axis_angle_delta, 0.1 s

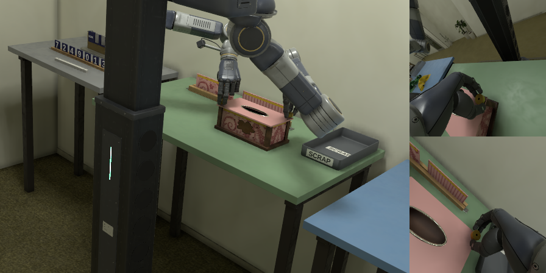R 507 -106 111, 0 0 -100, 99 14 0, 23, tips 15 28 124, 23 65 125, 7 66 125, -10 41 66, -22 39 60. L 402 112 112, 0 0 -100, 71 71 0, 22, tips 15 -28 125, 24 -65 125, 6 -65 125, -10 -40 66, -21 -39 60. Base. Camera -1058 -1076 764, 70 60 -39, 68 -73 10

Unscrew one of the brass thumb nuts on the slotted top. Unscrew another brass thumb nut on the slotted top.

right position: 0.0 -0.1 0.0; rotation: -0.04 0.00 -1.00 13.7; gripper: 1.9; thumb: 0.0 0.1 0.0; index: 0.0 -0.1 0.0; middle: 0.0 -0.1 0.0; ring: 0.0 0.0 0.0; little: 0.0 0.0 0.0
left position: 0.0 0.0 0.0; rotation: 0.00 0.01 -1.00 13.3; gripper: 1.8; thumb: 0.0 -0.5 -0.2; index: 0.0 0.1 0.0; middle: 0.0 0.1 -0.1; ring: 0.0 0.0 0.0; little: 0.1 0.0 -0.1
base: 0.0 0.0 0.0
